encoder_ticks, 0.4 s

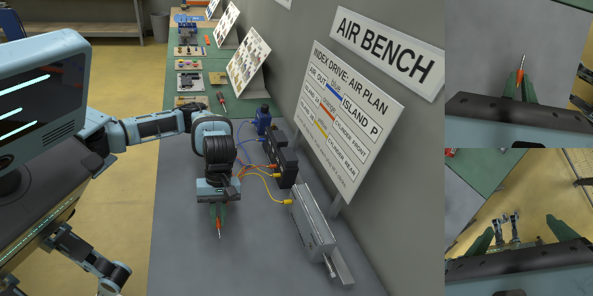R joints 19 146 51 85 143 -108 38, 426 -259 377, 0 0 -100, 0 -100 0, 110. L joints 117 59 -65 115 95 -88 -4, 507 237 80, 16 -30 -94, -87 -50 1, 13. Torso joints 263. Base. Camera 653 -138 672, -28 72 -64, 92 39 4
2263,3706,2625,3014,3680,823,2480,110,3380,2719,1305,3355,3132,1049,1999,13,263,0,0,2048

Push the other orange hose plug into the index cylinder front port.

2262,3705,2625,3014,3680,824,2480,110,3410,2667,1265,3306,3047,1056,2196,0,263,0,0,2048
